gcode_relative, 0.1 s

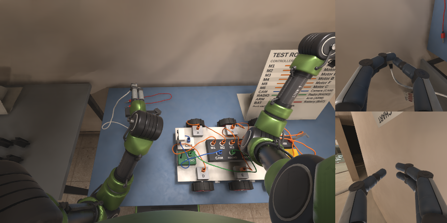R 568 -674 1316, 61 -79 -8, 79 61 -2, 20, tips 0 -19 145, 12 18 146, -12 18 147. L 493 118 1135, 97 19 -16, -22 33 -92, 1, tips 0 12 145, 12 2 142, -12 -15 147. Base. Head -1 60. Camera 100 -3 1647, 50 -1 -87, -3 -100 0

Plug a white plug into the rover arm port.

T2 G91 G1 X-0.9 Y2.9 Z15.1 A-5.2 B-4.6 C5.0 S0.0
